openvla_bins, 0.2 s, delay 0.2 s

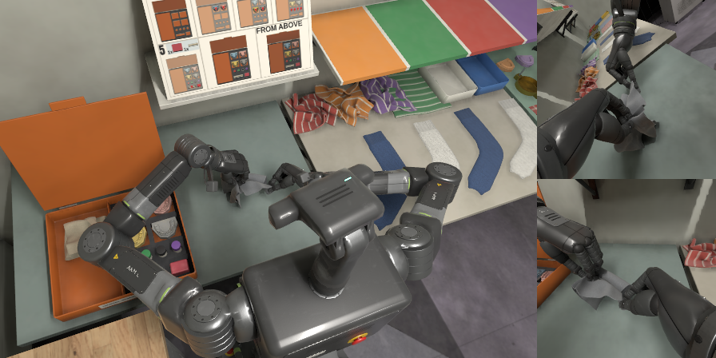R 8 26 1171, -69 51 51, -27 -84 47, 0, tips 15 42 126, 16 53 126, 6 45 63, -10 43 56, -22 42 51. L -98 9 1143, -5 50 86, -93 29 -22, 1, tips 16 -41 122, 21 -58 125, 4 -55 125, -13 -53 122, -28 -54 109. Base. Camera 1901, 7 -51 -86

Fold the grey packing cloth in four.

135 131 134 130 131 121 2 128 128 128 128 128 128 128 128 128 128 128 128 128 128 128 134 132 137 128 128 128 0 128 128 128 128 128 128 128 128 128 128 128 128 128 128 128 128 128 128
